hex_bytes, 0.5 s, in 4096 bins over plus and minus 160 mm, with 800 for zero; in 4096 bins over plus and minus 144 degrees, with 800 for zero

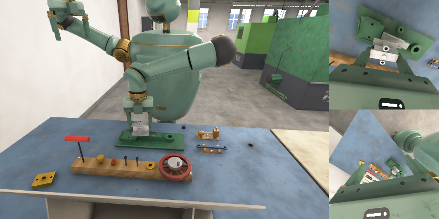R -364 46 709, 0 100 0, 56 0 83, 110. L -94 368 560, 1 100 0, 100 -1 8, 70. Base. Camera 473, 1 46 89, 100 -2 0

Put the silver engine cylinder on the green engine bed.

8927BF81C8017FEA7800099059A94A801801867745800800800
